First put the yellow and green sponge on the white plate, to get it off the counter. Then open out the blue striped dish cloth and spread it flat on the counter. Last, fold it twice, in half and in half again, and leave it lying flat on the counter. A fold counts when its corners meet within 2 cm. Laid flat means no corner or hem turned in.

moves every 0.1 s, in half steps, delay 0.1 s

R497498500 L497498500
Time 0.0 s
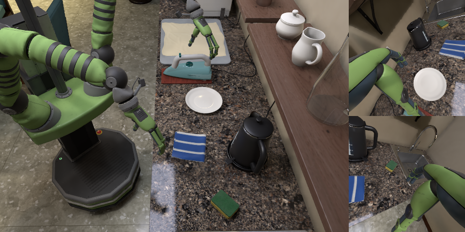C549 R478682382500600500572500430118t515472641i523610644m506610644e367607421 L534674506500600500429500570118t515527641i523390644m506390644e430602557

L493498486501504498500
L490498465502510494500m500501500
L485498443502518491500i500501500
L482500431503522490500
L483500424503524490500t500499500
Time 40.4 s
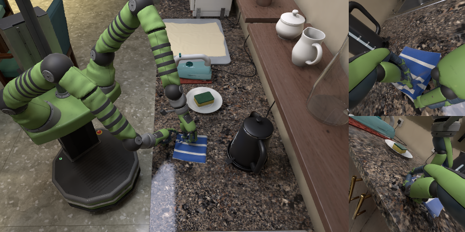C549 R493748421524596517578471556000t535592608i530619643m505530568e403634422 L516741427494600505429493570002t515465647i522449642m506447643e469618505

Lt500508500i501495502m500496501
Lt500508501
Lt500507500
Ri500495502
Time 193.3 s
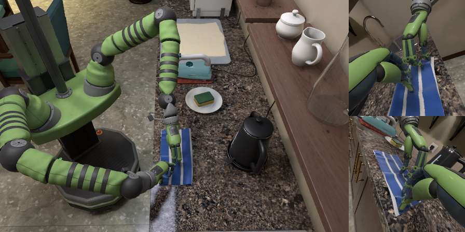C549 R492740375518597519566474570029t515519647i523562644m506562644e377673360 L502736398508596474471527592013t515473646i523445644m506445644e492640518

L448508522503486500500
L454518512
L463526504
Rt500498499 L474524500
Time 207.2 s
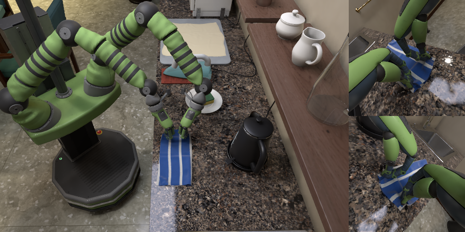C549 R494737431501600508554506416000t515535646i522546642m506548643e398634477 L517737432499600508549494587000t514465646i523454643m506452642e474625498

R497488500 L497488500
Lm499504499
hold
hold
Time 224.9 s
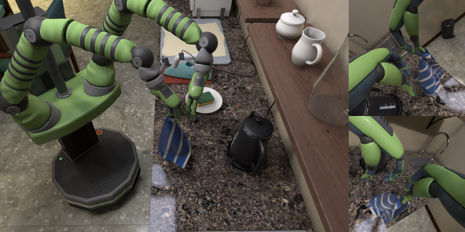C549 R499677406501600506572504431000t515536646i522546643m506548643e387616448 L520681421498600504519496598041t515487647i523432643m506431644e456612499

R504472483493504496500 L466524547495498496500t500494500i500504499m500503499
R502468481494506495500 L465524546495498496500t500499500i500501500m500501500
R502468481494506495500 L465526546495498496500
R505466481492506494500 L461526541495498491500
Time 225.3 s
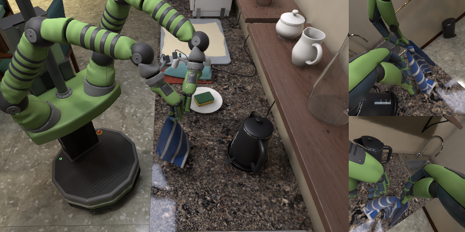C549 R500673403503600503571500429000t515536646i522546643m506548643e387616448 L515685428500600501518499598035t515484647i523434643m506433643e452607508

R507466479492506494500 L461528535494498485500i500499500
R507466479491508495500 L456530528494498479500
R507466479492508494500 L451530525493496476500
R507464479491510495500 L444532518493496474500
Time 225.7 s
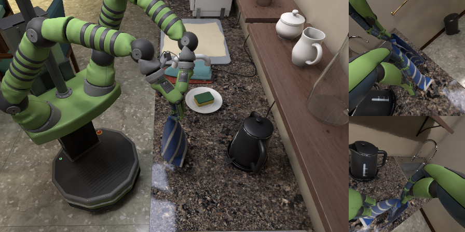C549 R502668399506600498568495427000t515536646i522546643m506548643e388617449 L510690433508600498516501599038t515485647i523433644m506433644e448604518

R507464479491510495500 L440534513493496471500
R508464478491510495500 L437536507493498471500
R507464479491510495500 L436534502493498471500
R505468481491510495500 L440530497494498472500
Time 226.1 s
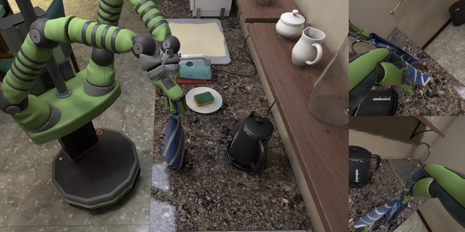C549 R503662396509599493564489424000t515536646i522546643m506548643e390618449 L502696435523597495514502599038t515485647i523433644m506433644e443601529

R506470484493508496500 L444526493495496475500
R504474485493508496500 L448524491495496475500
R504474485494508498500 L448526488495498475500
R504474485493508496500 L447526485493498474500
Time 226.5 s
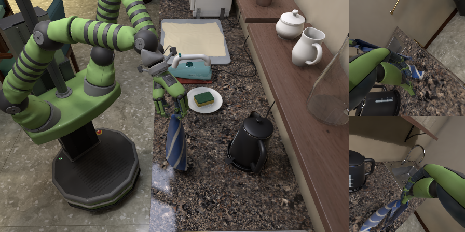C549 R505658393510599489560485421000t515536646i522546643m506549643e392620449 L494700434536593492513503599038t515485647i523433644m506433644e439600534

R504472485493508496500 L450524482493498471500
R504474485493508496500 L455520479493498471500
R503474484494508498500 L459518477493502471500e480494473
R501476486495506496500 L462518477493506471500e495498475
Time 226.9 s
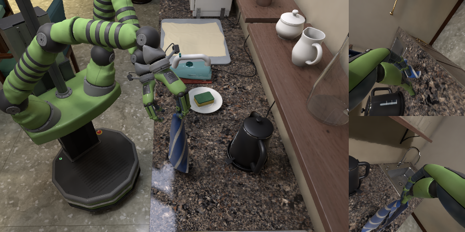C549 R506654390511598485556481419000t515536646i522546643m506549643e395622449 L488704431550586489512505599038t515485647i523433644m506433644e433598531

R499484489497504497500 L465518476494508472500e506502477
L466516475494510472500e507502472
L466514472494510472500e507502467
L467512470495510475500e506502461
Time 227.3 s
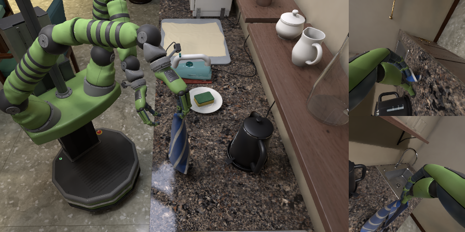C549 R507652389512598483554479418000t515536646i522546643m506549643e396623448 L484706427562577484517506598038t515485647i523433644m506433644e433598527

L470512470495510475500e504502457
L473512470495510478500e504504454
L476510470495510478500e504506451
L478508467495508478500e501506449
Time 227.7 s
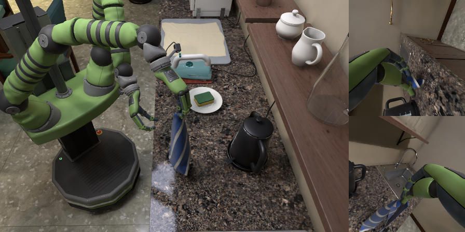C549 R507652389512598483554479418000t515536646i522546643m506549643e396623448 L480708422571567479523506597038t515485647i523433644m506433644e434599521

L480506468495508478500
L483506468497508479500
L484504469495508481500
L486504470496508483500
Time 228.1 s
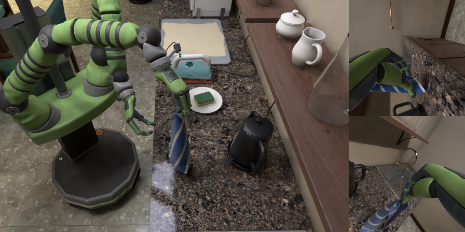C549 R507652389512598483554479418000t515536646i522546643m506549643e396623448 L478709416577558474528505596038t515485647i523433644m506433644e433600513

hold
L493500489498502493500
hold
hold
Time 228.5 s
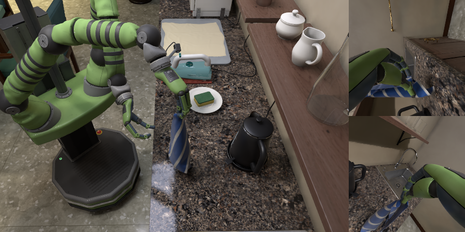C549 R507652388512598483554479418000t515536646i522546643m506549643e396623448 L477709413580553471531505595038t515485647i523433644m506433644e432600507

hold
hold
hold
hold
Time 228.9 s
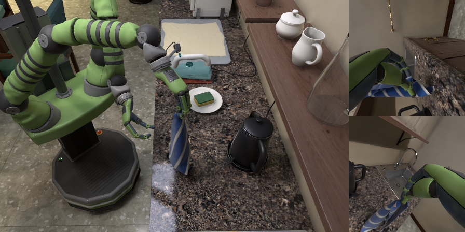C549 R507652389512598483554479418000t515536646i522546643m506549643e396623448 L477709413580553471531505595038t515485647i523433644m506433644e432600507

hold
hold
hold
hold
